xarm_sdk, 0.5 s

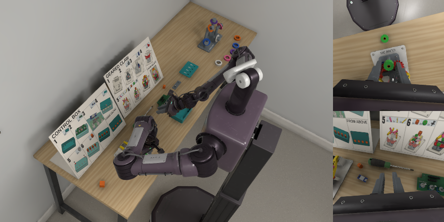R 434 -216 117, 69 17 -71, 23 -97 -1, 19. L 364 56 84, 0 0 -100, 37 93 0, 35. Base. Camera 35 915 1674, 18 -58 -79, -88 -45 13
right.set_servo_cartesian([434.2, -215.6, 117.3, -179.4, -45.1, 13.1])
right.set_gripper_position(143)
left.set_servo_cartesian([363.6, 56.2, 84.3, 179.9, -0.1, 158.3])
left.set_gripper_position(271)
base.move(0.0, 0.0, 0.0)

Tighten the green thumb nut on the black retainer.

right.set_servo_cartesian([434.1, -215.6, 117.2, -179.4, -45.1, 13.1])
left.set_servo_cartesian([363.2, 57.2, 83.6, 179.9, 0.2, 114.8])
left.set_gripper_position(171)
base.move(0.1, 0.0, 0.0)
